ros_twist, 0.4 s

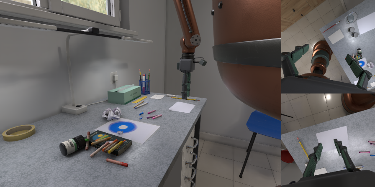R -161 -679 70, 0 0 -100, 71 71 0, 50. L 431 -15 366, 0 0 -100, 0 -100 0, 138. Camera 306 67 278, -27 -93 -23, -96 28 -1

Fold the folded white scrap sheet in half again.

right_twist: {linear: {x: -0.026, y: -0.032, z: -0.055}, angular: {x: 0.00, y: 0.00, z: -0.02}}
right_gripper: {position: 0.025}
left_twist: {linear: {x: 0.000, y: 0.000, z: 0.000}, angular: {x: 0.00, y: 0.00, z: 0.00}}
left_gripper: {position: 0.138}
